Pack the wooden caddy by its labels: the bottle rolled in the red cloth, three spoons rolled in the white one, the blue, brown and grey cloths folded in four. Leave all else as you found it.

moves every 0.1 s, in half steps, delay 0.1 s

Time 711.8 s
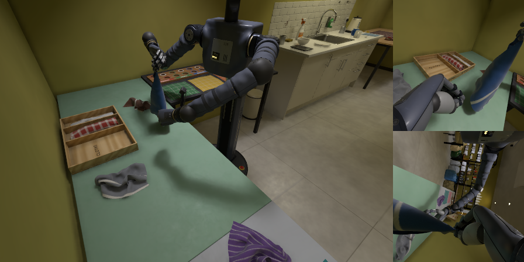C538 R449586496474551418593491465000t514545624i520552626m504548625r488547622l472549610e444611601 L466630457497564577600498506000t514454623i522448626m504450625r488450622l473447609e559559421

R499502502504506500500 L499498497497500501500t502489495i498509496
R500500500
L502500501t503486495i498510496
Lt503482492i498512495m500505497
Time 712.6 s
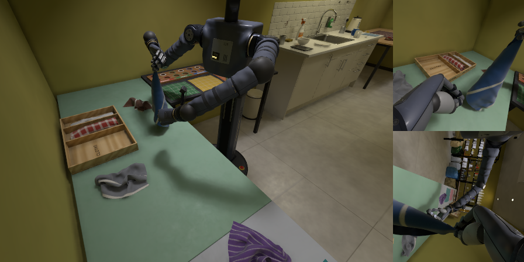C538 R449586496472553420592491462000t514545624i520552626m504548625r488547622l472549610e444610601 L466630457497565576600499506000t514453623i521447626m504450625r488450622l473447609e559558421

Lt503487495
Li499511496
hold
Lt503488495i499510496
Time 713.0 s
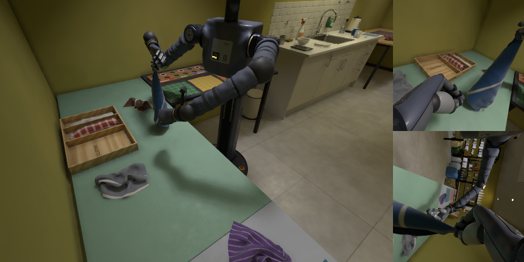C538 R449586496472553420592491462000t514545624i520552626m504548625r488547622l472549610e444611601 L466630457497565576600499506000t514454623i521448626m504450625r488450622l473447609e559558421

Lt503489496i499509496m500503498
hold
Lt503487495i499510496m501504498
Lt503484493i498512495m501505498
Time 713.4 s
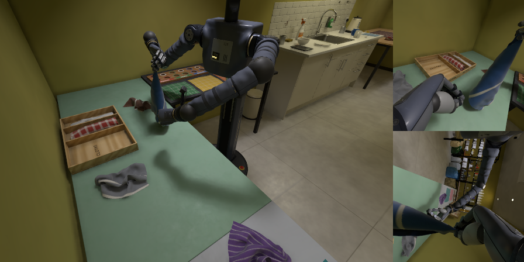C538 R449586496472553420592491462000t514545624i520552626m504548625r488547622l472549610e444611601 L466630457497565576600499506000t514454623i522448626m504450625r488450622l473447609e559558421

hold
hold
Lt503486494i500512496
hold
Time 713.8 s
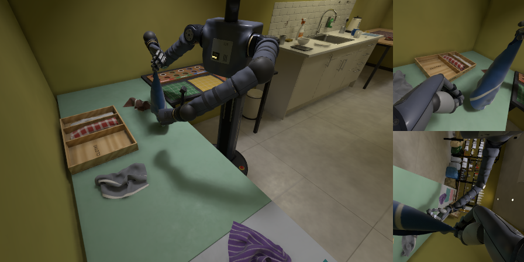C538 R449586496472553420592491462000t514545624i520552626m504548625r488547622l472549610e444611601 L466630457497565576600499506000t513453623i521447626m504449625r488450622l473447609e559558421

Lt503488495i499511496m500504498
Lt502492497i498507497m500503498
Lt502493497
Lt503490496i499509496
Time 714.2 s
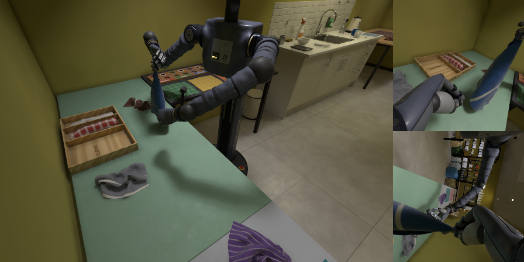C538 R449586496472553420592491462000t514545624i520552626m504548625r488547622l472549610e444611601 L466630457497565576600499506000t514454623i521448626m503450625r488450622l473447609e559558421

Lt503486494i499511496m501505498
Lt504483493i499512495
hold
Lt503487495i498510496
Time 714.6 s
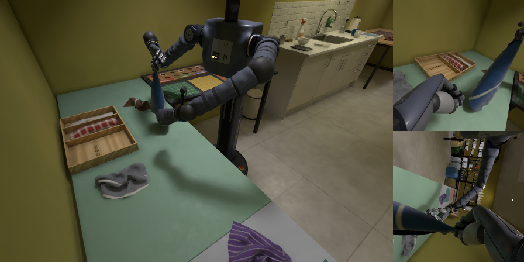C538 R449586496472553420592491462000t514545624i520552626m504548625r488547622l472549610e444611601 L466630457497565576600499506000t514453623i522448626m504449625r488450622l473447609e559558421

Li498510496m500504498
Lt503488495
Lt503488495
Lt503489495i499510496m501504498
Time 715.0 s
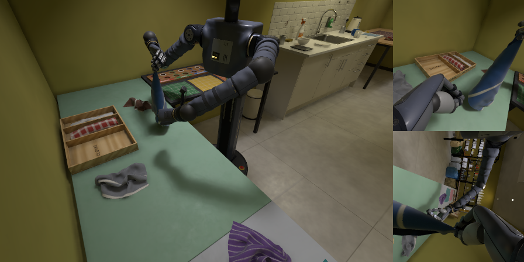C538 R449586496472553420592491462000t514545624i520552626m504548625r488547622l472549610e444611601 L466630457497565576600499506000t513453623i521448626m503449625r488450622l473447609e559558421

hold
Lt503488495
Lt503485494i499512495m501505497
Lt503484493
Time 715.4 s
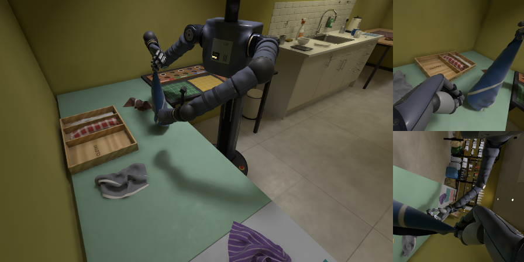C538 R449586496472553420592491462000t514545624i520552626m504548625r488547622l472549610e444611601 L466630457497565576600499506000t514453623i521448626m504449625r488450622l473447609e559558421

hold
Lt503484493
Li498512495m500506497
hold
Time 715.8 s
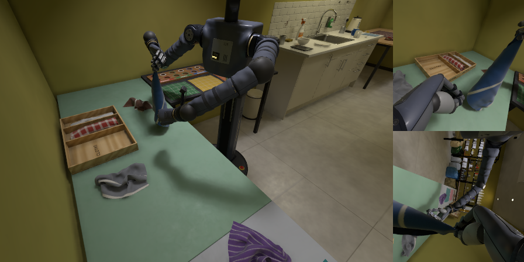C538 R449586496472553420592491462000t514545624i520552626m504548625r488547622l472549610e444611601 L466630457497565576600499506000t514453623i522448626m504449625r488450622l473447609e559558421

hold
hold
hold
Lt504485493
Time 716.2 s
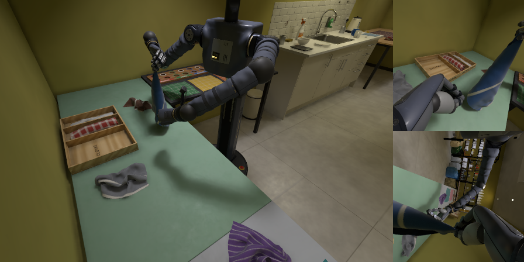C538 R449586496472553420592491462000t514545624i520552626m504548625r488547622l472549610e444611601 L466630457497565576600499506000t513453623i521448626m504449625r488450622l473447609e559558421

hold
hold
hold
Lt504484493
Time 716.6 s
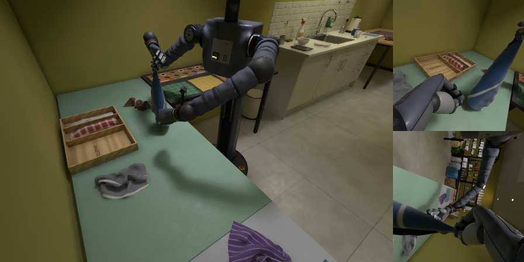C538 R449586496472553420592491462000t514545624i520552626m504548625r488547622l472549610e444611601 L466630457497565576600499506000t513453623i521448626m504449625r488450622l473447609e559558421

hold
hold
hold
hold
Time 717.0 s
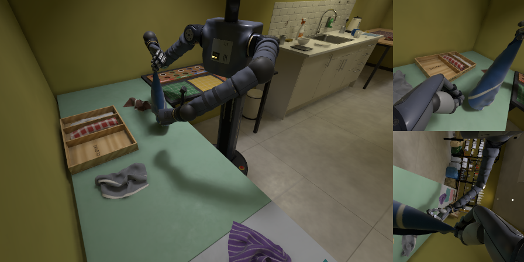C538 R449586496472553420592491462000t514545624i520552626m504548625r488547622l472549610e444611601 L466630457497565576600499506000t513453623i521448626m504449625r488450622l473447609e559558421

hold
hold
hold
hold
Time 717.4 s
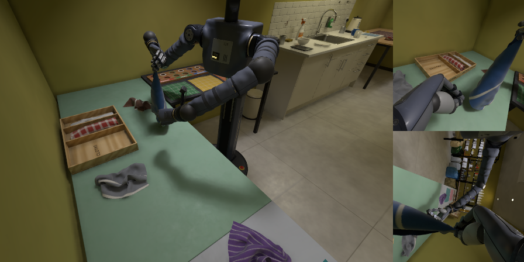C538 R449586496472553420592491462000t514545624i520552626m504548625r488547622l472549610e444611601 L466630457497565576600499506000t513453623i521448626m504449625r488450622l473447609e559558421

hold
hold
hold
hold
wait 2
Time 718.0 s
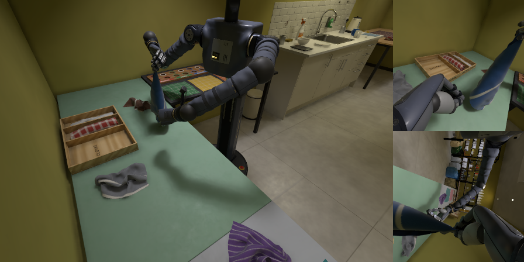C538 R449586496472553420592491462000t514545624i520552626m504548625r488547622l472549610e444611601 L466630457497565576600499506000t513453623i521448626m504449625r488450622l473447609e559558421

hold
hold
hold
hold
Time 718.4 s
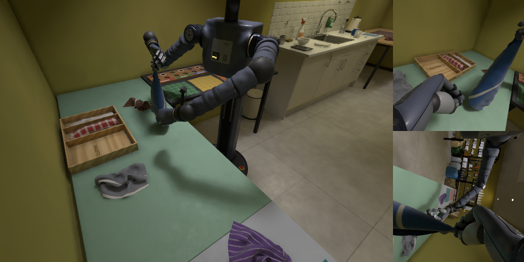C538 R449586496472553420592491462000t514545624i520552626m504548625r488547622l472549610e444611601 L466630457497565576600499506000t513453623i521448626m504449625r488450622l473447609e559558421

hold
hold
hold
hold
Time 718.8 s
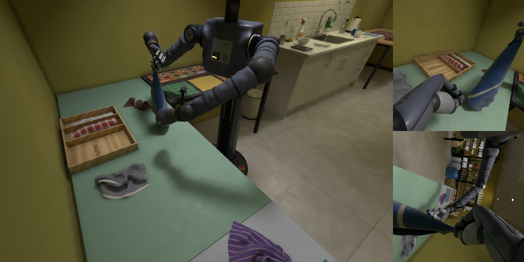C538 R449586496472553420592491462000t514545624i520552626m504548625r488547622l472549610e444611601 L466630457497565576600499506000t513453623i521448626m504449625r488450622l473447609e559558421

hold
hold
hold
hold
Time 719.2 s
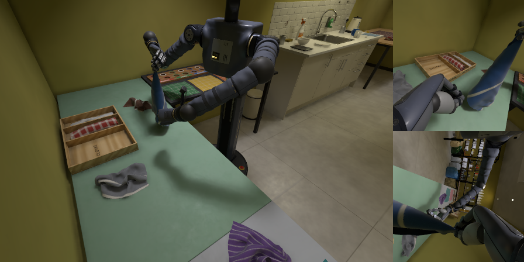C538 R449586496472553420592491462000t514545624i520552626m504548625r488547622l472549610e444611601 L466630457497565576600499506000t513453623i521448626m504449625r488450622l473447609e559558421

hold
hold
hold
hold
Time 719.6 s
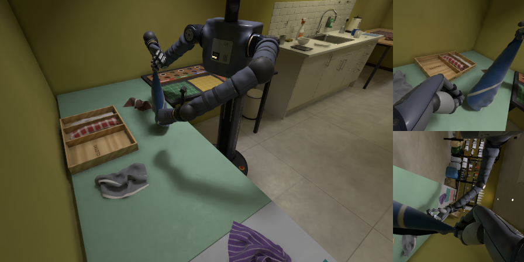C538 R449586496472553420592491462000t514545624i520552626m504548625r488547622l472549610e444611601 L466630457497565576600499506000t513453623i521448626m504449625r488450622l473447609e559558421

hold
hold
hold
hold
hold
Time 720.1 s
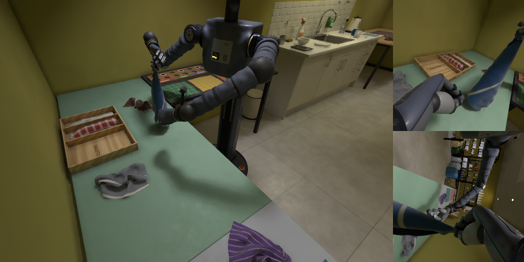C538 R449586496472553420592491462000t514545624i520552626m504548625r488547622l472549610e444611601 L466630457497565576600499506000t513453623i521448626m504449625r488450622l473447609e559558421

hold
hold
hold
hold
hold
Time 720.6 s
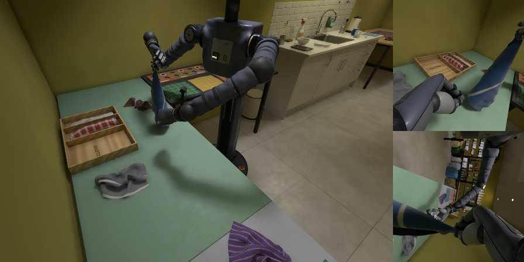C538 R449586496472553420592491462000t514545624i520552626m504548625r488547622l472549610e444611601 L466630457497565576600499506000t513453623i521448626m504449625r488450622l473447609e559558421

hold
hold
hold
hold
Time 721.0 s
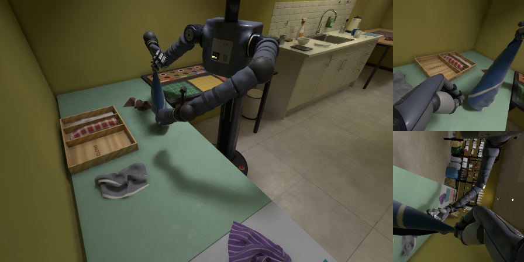C538 R449586496472553420592491462000t514545624i520552626m504548625r488547622l472549610e444611601 L466630457497565576600499506000t513453623i521448626m504449625r488450622l473447609e559558421

hold
hold
hold
hold
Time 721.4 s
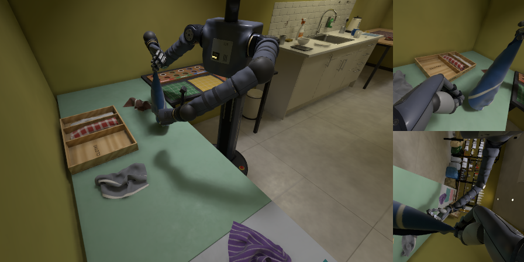C538 R449586496472553420592491462000t514545624i520552626m504548625r488547622l472549610e444611601 L466630457497565576600499506000t513453623i521448626m504449625r488450622l473447609e559558421

hold
hold
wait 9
R503498499498496499500 L501500498503500499500t504485493m501505497r500499500l500499500
R504498497496492500500 L502502496504500500500t503494497i500504498m500499499r499494500l499494501
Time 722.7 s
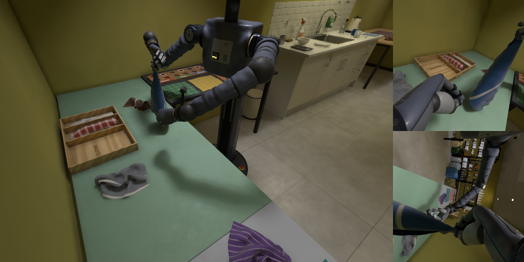C538 R449586496473553420592491463000t514545624i520552626m504548625r488547622l472549610e444611601 L466630457497564576600499506000t513453623i521448626m504449625r488450622l473447609e559559421

R505496494494490503500 L503504495506500501500t502513501i500490500m500488500r499486501l499489501
R508494493492486503500 L504504493507500499500t501525502i500483500m500483501r500483500l500484501
R508494493492484503500 L505504491507502499500t501526502i501482500m500480501r500483499l501484500
R508494493492484503500 L505504494509502500500i500487500m500488500
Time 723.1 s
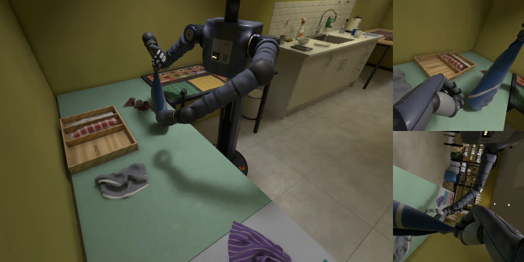C538 R451585495480548415596491472000t514545624i520552626m504548625r488547622l472549610e444612599 L467631455497561580600498505018t515469624i521436626m504436626r487434622l472433610e559561421

R508494493491484504500 L505504494509502500500l500493499
R510496494492484503500 L504504493509502500500l500497499
R511496492492484503500 L504504493509502500500
R509494491491484504500 L505506494509502500500
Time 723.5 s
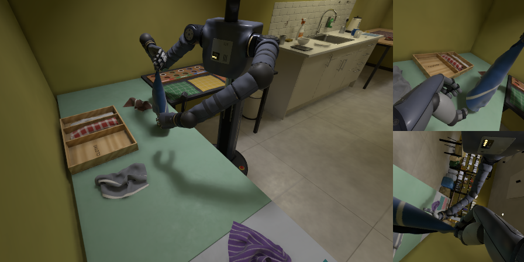C538 R453583493490542410598492485000t514545624i520551626m504548625r488547622l472549610e444614595 L468632454498555584600498504038t515480624i521427626m504427625r487427621l472424609e559565421

R509494491492484503500 L505506491509500500500
R509496491492484503500 L504506493509500500500
R508496493492484503500 L504504493508502502500
R510496494492482503500 L505504494509502500500
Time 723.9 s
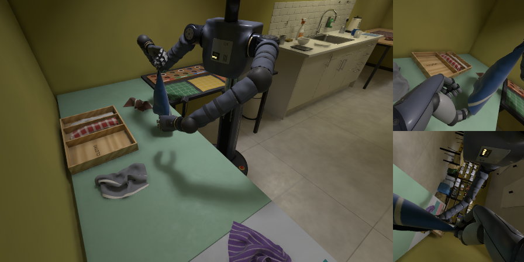C538 R455582491500536407600494498000t513545624i520551626m504548625r488547622l472549610e443616591 L469633452499549587600498503038t515480624i521427626m504427625r487426621l472424609e559569422

R511496492491484504500 L505504494507502499500
R512496490491484504500 L504504493507502499500
R509496491492484503500 L505506494509502500500
R509496491492484503500 L505506494509500500500
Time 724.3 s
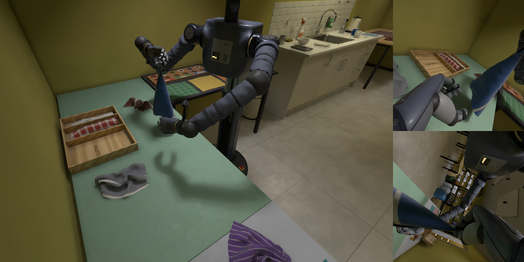C538 R458581489513529405599497512000t513545624i520551626m504548625r488547622l472549610e443617585 L470634451500543590600498501038t515480624i521427626m504427625r487426621l472424609e558572423

R509498491492484503500 L504506493509500500500
R511498492492482503500 L504506493509502500500
R512498490495482502500 L504506493509502500500
R510496489496482498500 L505506494509502500500
